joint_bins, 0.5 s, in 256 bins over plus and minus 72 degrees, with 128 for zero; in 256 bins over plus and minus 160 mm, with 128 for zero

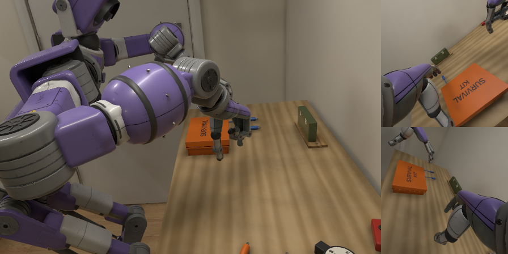R joints 135 97 -95 130 94 -58 -2, 410 -300 103, 0 0 -100, 82 57 0, 39, tips 15 9 124, 15 84 126, 6 43 74, -10 41 66. L joints 120 32 -80 135 57 -91 78, 423 -2 108, 1 0 -100, -93 37 -1, 96, tips 15 31 112, 21 -123 113, 4 -124 113, -12 -124 110. Torso joints 307. Base. Camera 230 -919 451, 14 90 -41, 97 -20 -11

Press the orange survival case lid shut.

128 128 127 128 128 129 128 104 128 128 128 128 128 128 128 128 128 128 128 128 126 167 137 132 146 151 88 255 128 128 128 128 128 128 128 128 128 128 128 128 130 128 128 128
